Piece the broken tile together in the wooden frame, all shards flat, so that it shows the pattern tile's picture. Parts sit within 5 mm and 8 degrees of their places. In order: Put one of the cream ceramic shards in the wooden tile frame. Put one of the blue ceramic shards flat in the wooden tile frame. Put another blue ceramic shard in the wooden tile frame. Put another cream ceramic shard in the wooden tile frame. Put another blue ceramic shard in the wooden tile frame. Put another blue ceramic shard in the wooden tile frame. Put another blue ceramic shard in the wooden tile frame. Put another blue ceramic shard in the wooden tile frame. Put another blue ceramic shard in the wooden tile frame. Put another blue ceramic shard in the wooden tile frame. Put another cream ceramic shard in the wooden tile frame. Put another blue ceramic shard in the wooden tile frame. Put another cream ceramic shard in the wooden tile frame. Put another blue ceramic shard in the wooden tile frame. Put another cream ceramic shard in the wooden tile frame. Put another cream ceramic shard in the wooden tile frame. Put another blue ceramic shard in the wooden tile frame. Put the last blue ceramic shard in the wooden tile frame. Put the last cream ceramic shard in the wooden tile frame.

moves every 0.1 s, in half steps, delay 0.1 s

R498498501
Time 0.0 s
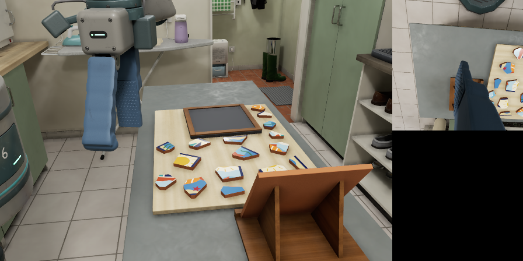C526 R475546351499600500511500599090e414412375

B500504500
B501513500
B502525500
B503538500
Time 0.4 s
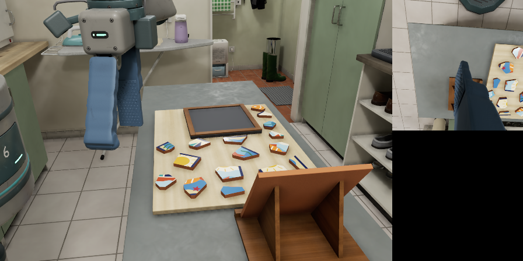C526 R475546354499600501511499599090e415412376

B504550500
B505559500
B506565500
B506568500
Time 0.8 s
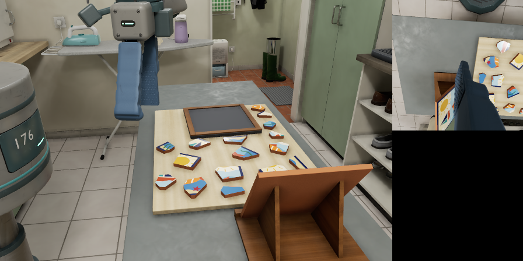C526 R480546375499600501511500599090e418412395

B506569499
B505567500
B505561500
B504553500
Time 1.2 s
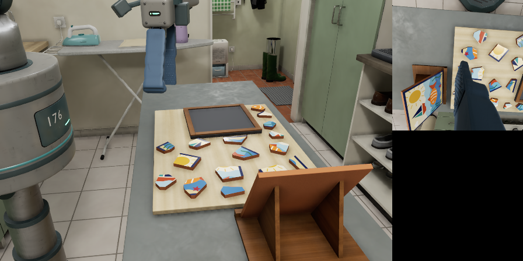C526 R485546402499600500511500599090e424412421

B503543500
B502531500
B502517500
hold
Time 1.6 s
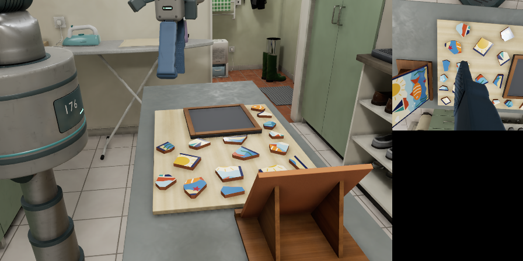C526 R488545418499600500511500599090e427412439

hold
hold
hold
hold
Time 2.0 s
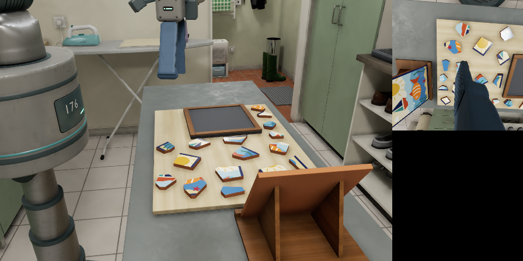C526 R488546417499600501511500599090e428412441

R499500502
R498508501e504512499
R498518501e502522499
R496528501e502534501
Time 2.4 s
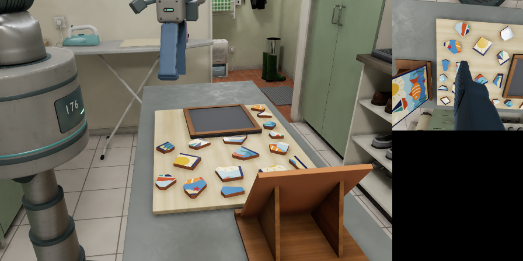C526 R488547418499600501511500599090e428413441

R498536501e502542499
R498546501e507548498
R498554501e511552497
R498550501e509550498
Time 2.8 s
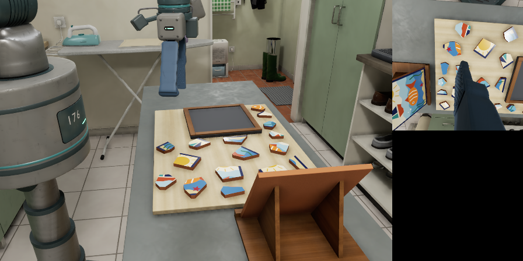C526 R488556417499600501511500599090e428420440

R498546501e507548498
R498540501e502544499
R498540501e504546499
R499538502e502546501
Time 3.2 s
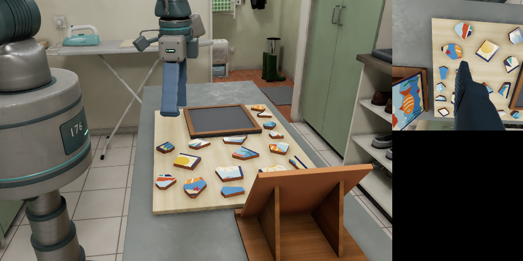C526 R488565417499600501511500599090e429429440

R499542502e502546499
R498540501e502546501
R498542501e504546499
R498540501e502546499
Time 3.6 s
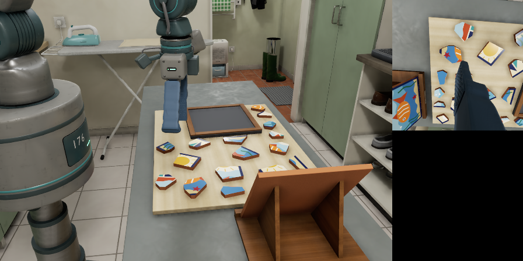C526 R488574417499600501511500599090e429438440

R498542501e504546499
R498540501e502546501
R498540501e502546499
R499542502e504546499
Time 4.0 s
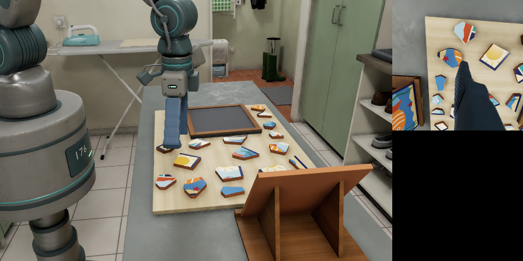C526 R488583417499600501511500599090e429447440

R499542502e504546499
R498542501e504546499
R498542501e502546499
R498542501e502546499
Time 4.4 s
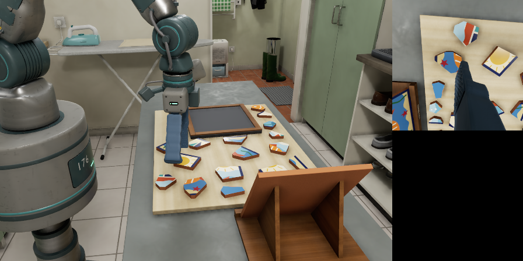C526 R488592418499600501511500599090e429456440

R498542501e502546499
R498540501e502546501
R498534501e498544501
R499524502e495538503
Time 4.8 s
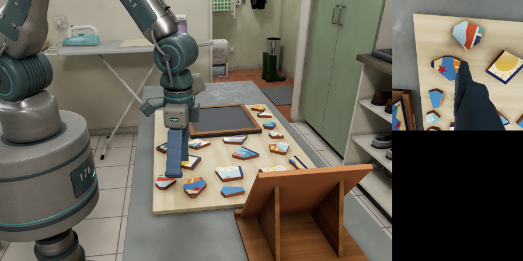C526 R488600418499600501511500599090e429465440

R499512502e498524501
hold
hold
R506500500500508500460
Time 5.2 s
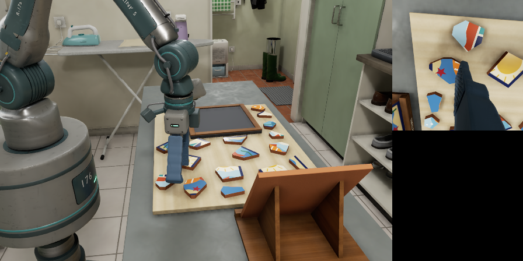C526 R488603418499600501511500599090e427470441

R519502499502518501460
R551504496504542499460
R583504495507566496463
R607504492508584494500
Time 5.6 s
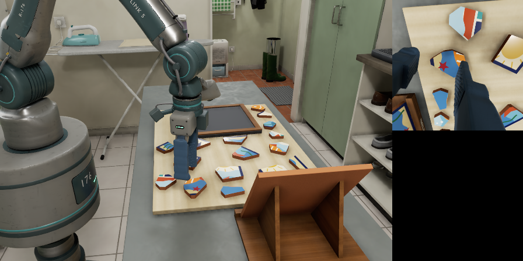C526 R495604417499600503531498595049e431472440

R617504491507592492500
R621502492507596490500
R623498492505598489500
R624496490504598487500
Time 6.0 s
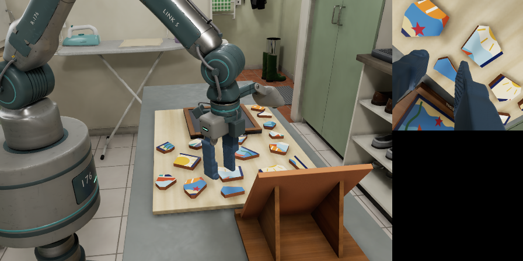C526 R519605415506600506582492556041e443481437

R624496488502596486500
R622496488500596485500
R622496488498596485500
R620500487496596486500
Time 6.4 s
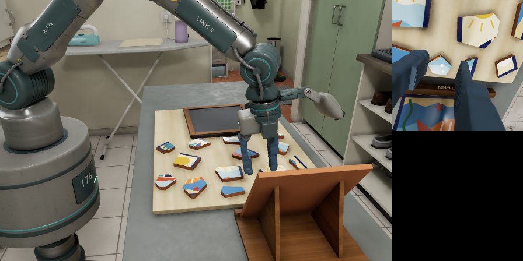C526 R544605413515599499599485492041e454491436

R614502488493592488500
R597510489493578490500
R575516493495562490500
R545514495496540493500
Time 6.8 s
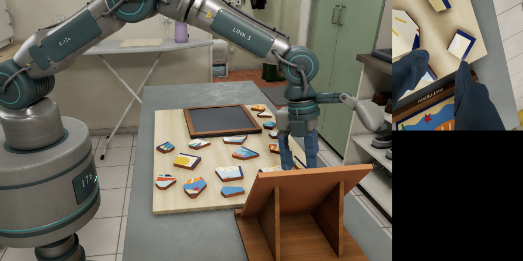C526 R566607410517598486576478439041e467507439

R524508497497520495500
R507502498497506497500
R500500500
R498498501
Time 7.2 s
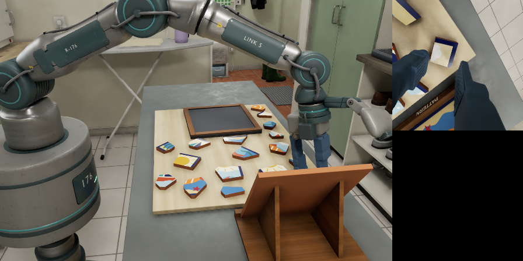C526 R571609410517597482566475429041e472515440

hold
hold
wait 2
R495496503
hold
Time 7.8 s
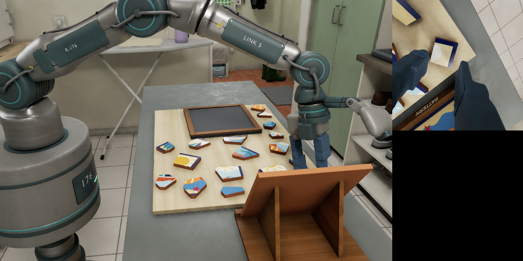C526 R571609410517597482566475429041e472515440

hold
hold
R500510500
R501524498
R498532499
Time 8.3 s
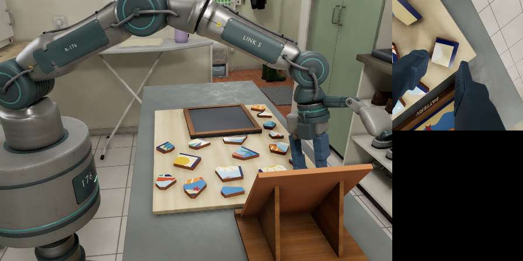C526 R571609410517597482566475429041e472514440

R498530499
R498520501
R498512501
hold
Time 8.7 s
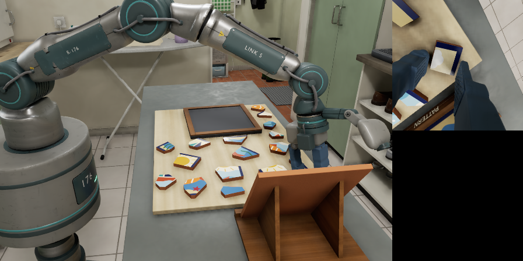C526 R571616410517597482566475429041e473518439

hold
hold
R498498501
R496496501500500500491
hold
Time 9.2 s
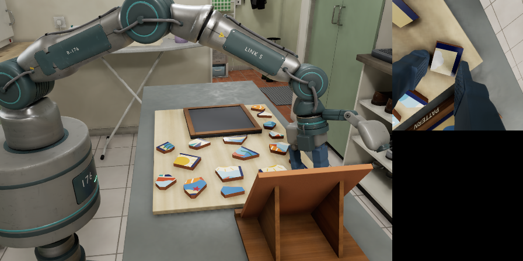C526 R571616410517597482566475429041e473518439

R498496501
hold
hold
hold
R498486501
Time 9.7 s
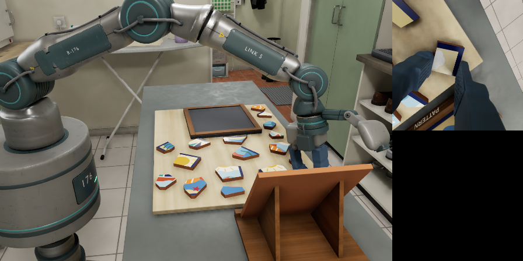C526 R571616410517597482566475429035e473518439

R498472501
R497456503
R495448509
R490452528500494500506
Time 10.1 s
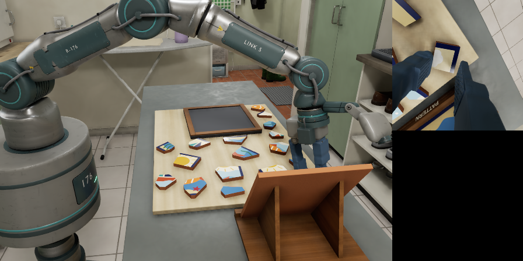C526 R571610410517597482566475429036e472516440

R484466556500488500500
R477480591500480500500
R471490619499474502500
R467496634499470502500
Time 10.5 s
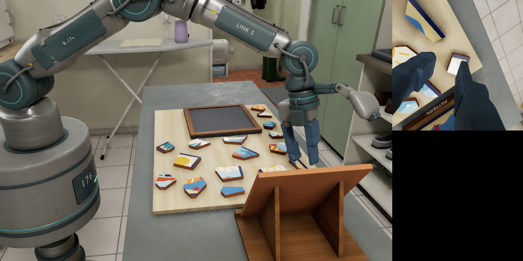C526 R568605420519597483571475434032e468507445

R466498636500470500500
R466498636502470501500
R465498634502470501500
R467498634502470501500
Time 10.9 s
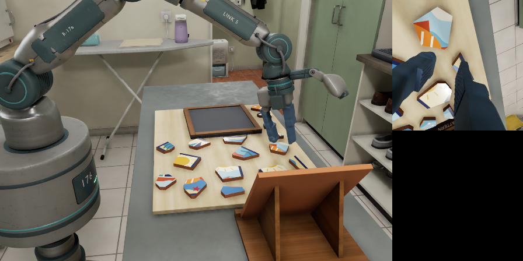C526 R561605450522597487585475453032e463498457

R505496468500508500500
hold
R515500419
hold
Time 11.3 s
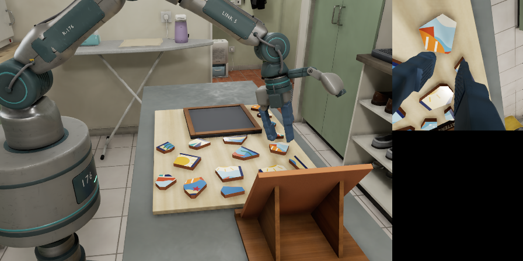C526 R561605449521597487584475452032e463497458

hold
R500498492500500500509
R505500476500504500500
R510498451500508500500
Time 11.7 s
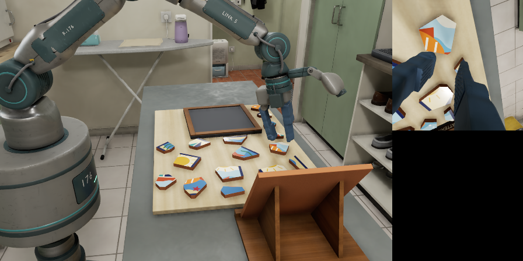C526 R562605449521597487584475452034e463497458

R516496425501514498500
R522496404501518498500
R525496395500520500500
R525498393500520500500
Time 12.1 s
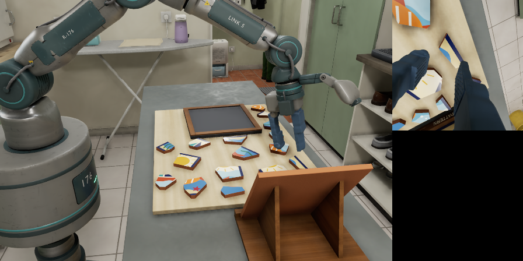C526 R566604434521597486579475444041e465501452

R525502399501518498500
R521510414499516498500
R515518434498512499500
R508516459498508499500
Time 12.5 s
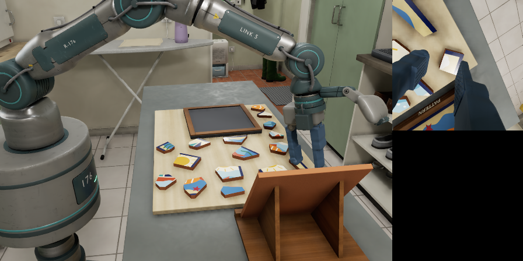C526 R571606415519597484572475435041e470510443

R504510478
hold
hold
R498498501
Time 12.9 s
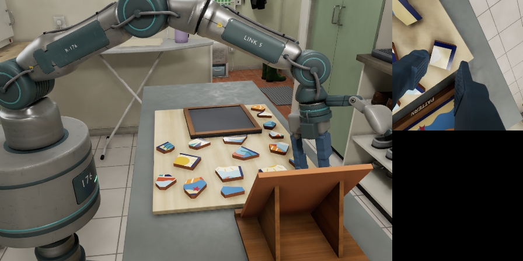C526 R572608410518597483570475433041e472515440

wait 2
R498510501500502500500
R498524501
R498534501
R498530501
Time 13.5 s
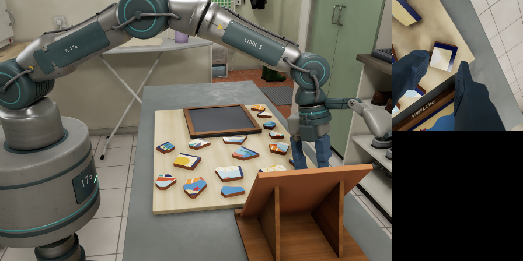C526 R572611410518597483569475432041e472516440

R498520501
R498510501
hold
R498500501
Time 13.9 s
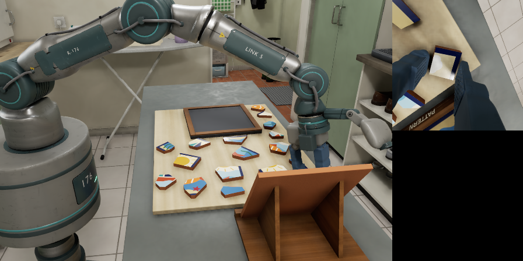C526 R572616410518597482569475432041e473518440

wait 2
R498498501
R498496501
R498496501500500500491
hold
R498496501
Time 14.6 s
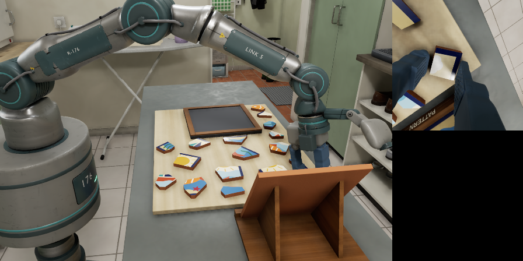C526 R572616410518597483569475432041e473518440

hold
hold
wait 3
R496486501
R496472501
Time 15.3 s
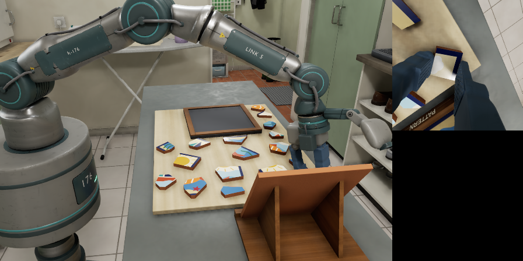C526 R572616411518597483569475432035e473518440

R497456503
R496450507
R492452529500494500500
R483464558500488500500
